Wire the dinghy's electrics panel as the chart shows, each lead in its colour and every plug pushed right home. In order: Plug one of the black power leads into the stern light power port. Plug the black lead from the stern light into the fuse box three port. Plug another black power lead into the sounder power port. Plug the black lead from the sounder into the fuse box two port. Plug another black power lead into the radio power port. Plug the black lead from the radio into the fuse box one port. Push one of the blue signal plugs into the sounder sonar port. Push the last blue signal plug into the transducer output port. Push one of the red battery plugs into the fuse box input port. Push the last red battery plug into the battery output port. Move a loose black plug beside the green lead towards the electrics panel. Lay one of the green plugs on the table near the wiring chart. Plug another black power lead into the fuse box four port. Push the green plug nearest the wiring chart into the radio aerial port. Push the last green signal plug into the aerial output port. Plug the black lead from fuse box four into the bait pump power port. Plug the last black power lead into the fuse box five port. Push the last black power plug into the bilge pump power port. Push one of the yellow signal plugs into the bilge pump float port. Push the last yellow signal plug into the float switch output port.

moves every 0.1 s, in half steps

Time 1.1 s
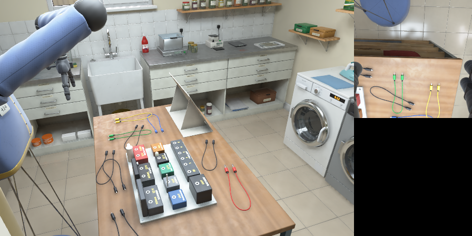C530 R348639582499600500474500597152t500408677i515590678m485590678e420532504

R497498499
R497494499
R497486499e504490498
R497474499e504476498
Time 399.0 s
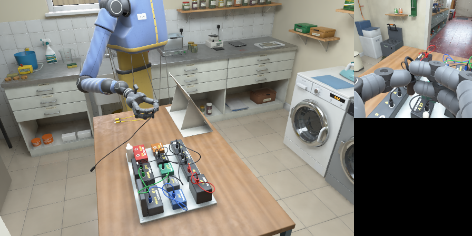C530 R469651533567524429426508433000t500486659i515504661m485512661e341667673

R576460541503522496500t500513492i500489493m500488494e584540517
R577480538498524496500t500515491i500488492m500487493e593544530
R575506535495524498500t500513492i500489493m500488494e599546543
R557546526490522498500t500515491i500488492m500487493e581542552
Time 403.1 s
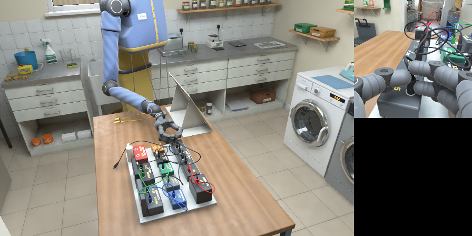C530 R492698540544520412410502456000t500486659i515503661m485512661e375684692

R498498505t500504496i500502497m500497497
Rt500496500i500513499m500505499
R496496506t500493500i500515499m500507499
R493488517t500492501i500514500m500508500
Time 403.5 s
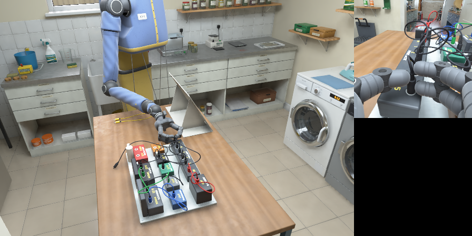C530 R492698540544520412410502456008t500483659i515513660m485515660e374684693

R488474526i500508500m500505500e477500507
R485458532t500498499i500503500m500502500
R482444536t500501499
R476436532504500509500i500499500
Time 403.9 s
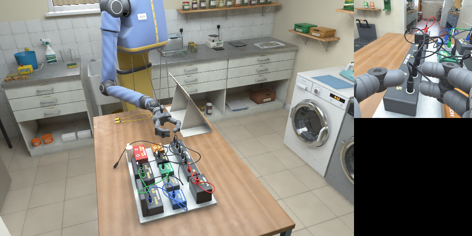C530 R488690547544520412410502456019t500478658i515520660m485520660e368685696

R467432523510502520500e467488483
R456432506517502534500e467478451
R447436492524500548500e475470426
R440440483525496555500e482462413
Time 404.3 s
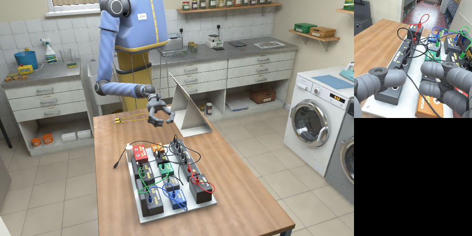C530 R478677549536540416411485456018t500479658i515519660m485520660e361681688

R437446475524492557500e503468425
R430460465521486557500e564500471
R425474461520478555500e623528511
R423488457517468554500e649528514
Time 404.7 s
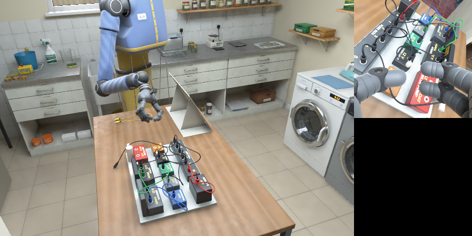C530 R463669541522564427429459443018t500479658i515519660m485520660e371679680

R423498451516462550500e644508494
R420504446517460548500e635488467
R413504440517456549500
R411508441518452547500
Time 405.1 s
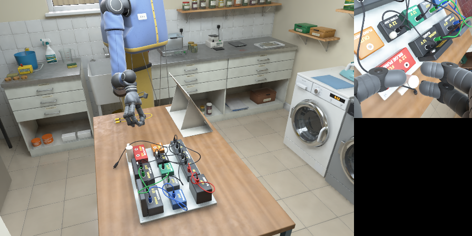C530 R444670530517579441469447421018t500479658i515519660m485520660e400678676

R416512443522450540500
R425522448526450534500
R436532451529452528500
R440542454534456519500
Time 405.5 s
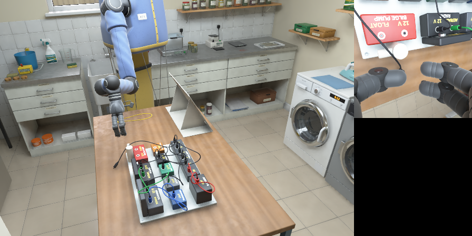C530 R427677518514591462514460409018t500479658i515519660m485520660e419664657

R446552458535458512500
R451556459535458507500
R453556463536460505500e432418397
R456550466532464502500e414420406
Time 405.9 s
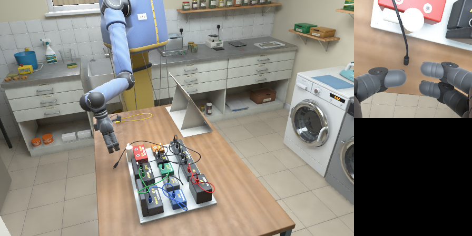C530 R416691509517598494546487412018t500479658i515519660m485520660e414646634

R463542474526470498500e413422418
R473528482518478496500
R487512495508490498500
R497498504500498500500
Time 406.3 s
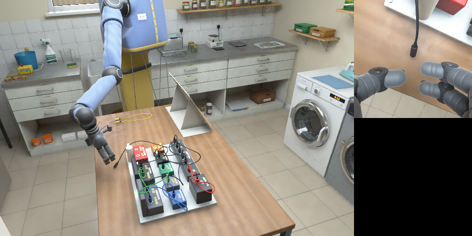C530 R409699504518598512560499420018t500479658i515519660m485520660e401634622

hold
hold
hold
hold
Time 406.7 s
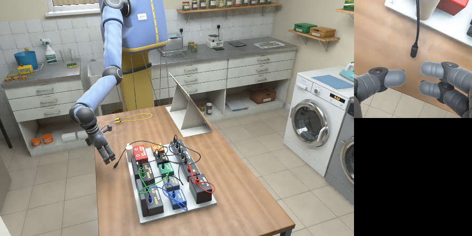C530 R409699505518598511560498420018t500479658i515519660m485520660e401634622

hold
R502494504
hold
hold
hold
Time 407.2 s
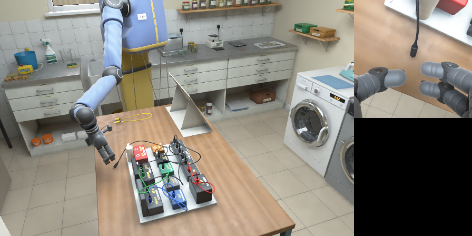C530 R409699504518598511560498420018t500479658i515519660m485520660e401634622

R504500507498506487500t500498500i500502500m500502500
R504504513494514474500t500496500i500504500m500504500
R506508517495518467500m500503500
R507510519496518464500
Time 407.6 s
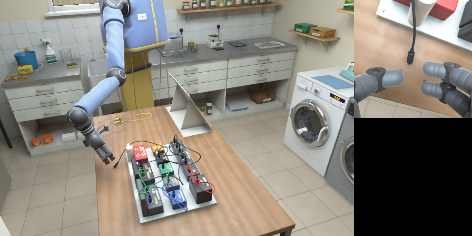C530 R411701506538592505549485414024t500476658i515523660m485523660e406638625

R506510517496518464500
R506512517498518463500
R506510517499518462500
R504510518500516464500
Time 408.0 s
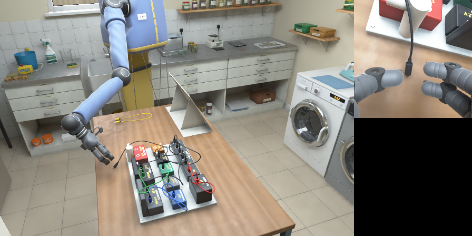C530 R412704509563577497530471409025t500475658i515523660m485523660e413638627

R504510518502514463500
R505508515501514466500
R510510511502510477500
R516512505501504488500
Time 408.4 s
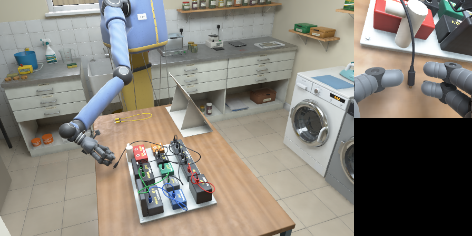C530 R415707511578562491515467407025t500475658i515523660m485523660e416636626

R520514504
R523514502
R523512502
R519510502500500500500
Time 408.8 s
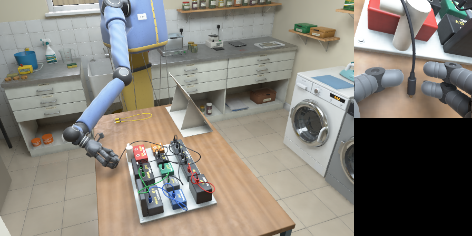C530 R419711511579561491515468407025t500475658i515523660m485523660e415638627

R511504504
hold
hold
hold
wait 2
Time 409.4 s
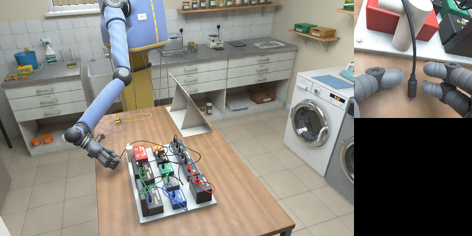C530 R420711511579561491515468407025t500475658i515523660m485523660e415638628

hold
R502494504
hold
hold
R499494503
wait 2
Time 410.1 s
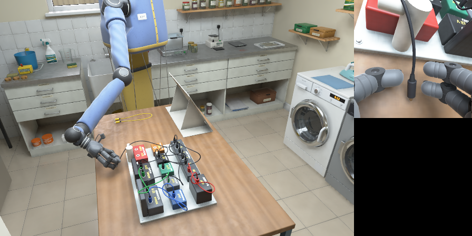C530 R420711511579561491515468407025t500475658i515523660m485523660e415638628

R496498502
R496500500
hold
R500494504
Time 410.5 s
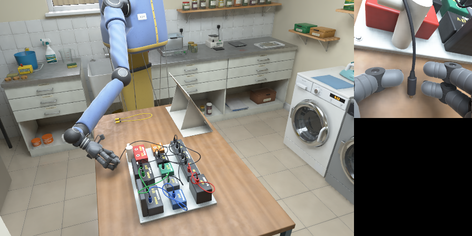C530 R419712510579561491515468407025t500475658i515523660m485523660e413638627

hold
R502494504
Rt500507500i500495500m500495500
hold
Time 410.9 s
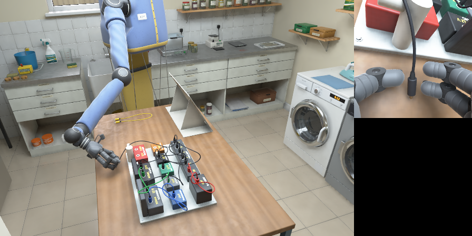C530 R420712510579561491515468407020t500478658i515521660m485521660e414638627

Rm500495500
Rt500503500i500495500m500495500
Rt500502500i500495500m500495500
Rt500502500i500495500m500495500
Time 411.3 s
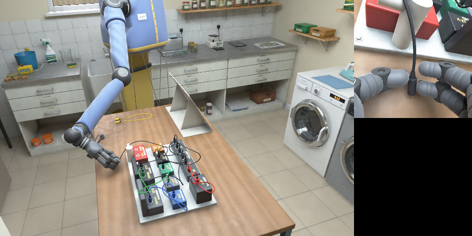C530 R420712510579561491515468407010t500483659i515515660m485515660e414638627

Rt500503500i500495500m500495500
Rt500499500i500495500m500501500
Ri500495500m500501500
Ri500495500
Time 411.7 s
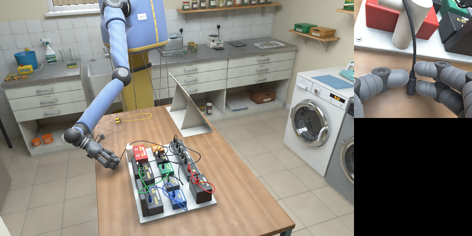C530 R420712510579561491515468407008t500482659i515510660m485515660e414638627

Ri500495500
Ri500495500
Ri500495500
Rt500504499i500498499m500497499
